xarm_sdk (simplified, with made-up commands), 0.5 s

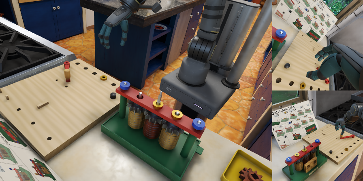R 452 -143 219, 1 0 -100, 97 -24 1, 43, tips 13 11 105, 18 67 106, 4 67 106. Base. Camera 846 267 471, -63 -48 -61, -67 74 11
arm.set_servo_cartesian([451.8, -143.5, 219.2, 179.7, -0.4, 76.1])
arm.set_gripper_position(458)
arm.move_thumb(12.9, 11.4, 104.9)
arm.move_index(17.7, 67.4, 105.5)
arm.move_middle(3.6, 67.4, 105.6)
base.move(0.0, 0.0, 0.0)

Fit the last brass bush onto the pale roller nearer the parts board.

arm.set_servo_cartesian([430.4, -222.3, 145.6, 179.8, -0.1, 65.9])
arm.move_thumb(12.8, 11.5, 105.0)
arm.move_index(17.6, 67.4, 105.5)
base.move(-0.2, -0.1, 0.0)
